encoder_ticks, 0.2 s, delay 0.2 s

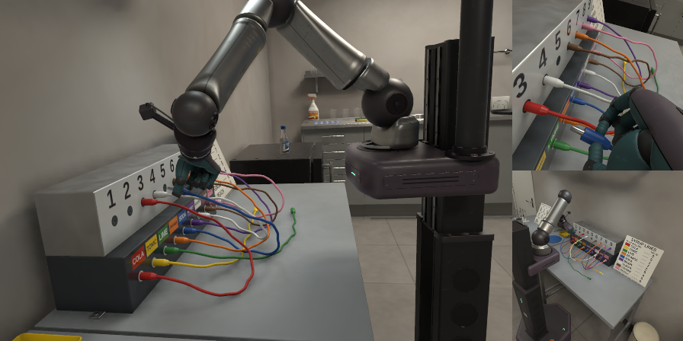R joints -8 48 39 92 113 -87 3, 533 147 199, 41 -9 -91, -21 -98 0, 2, tips 18 34 106, 19 58 108, 6 45 63, -10 43 56, -22 41 51. Torso joints 805. Base. Camera 313 925 416, 7 -97 -21, -100 -6 -7
1958,2597,2495,3099,3339,1064,2077,2,18,34,106,19,58,108,6,45,63,-10,43,56,-22,41,51,805,0,0,2048

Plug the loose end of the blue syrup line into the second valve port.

1930,2698,2459,2966,3265,1094,2002,0,20,50,97,22,42,97,6,45,63,-10,43,56,-21,41,51,805,0,0,2048
